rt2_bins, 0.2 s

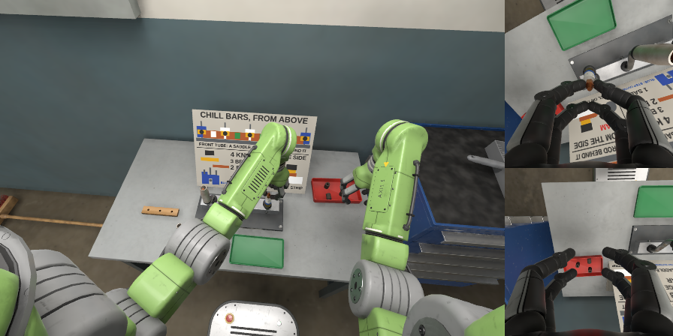R 464 -282 1041, 0 0 -100, -1 100 0, 39, tips 18 -27 146, 18 28 146, -18 28 147, -18 -27 146. L 493 -25 984, 0 -1 -100, 40 92 -1, 9, tips 19 13 146, 18 -12 146, -18 -6 143, -18 6 143. Base. Head 5 55. Camera 106 5 1666, 57 5 -82, 9 -100 0

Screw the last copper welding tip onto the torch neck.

0 128 128 128 128 128 128 176 128 128 128 128 128 128 128 128 128 128 128 128 127 126 128 128 128 98 255 128 128 128 128 128 128 128 128 128 128 128 128 128 128 128 128 128
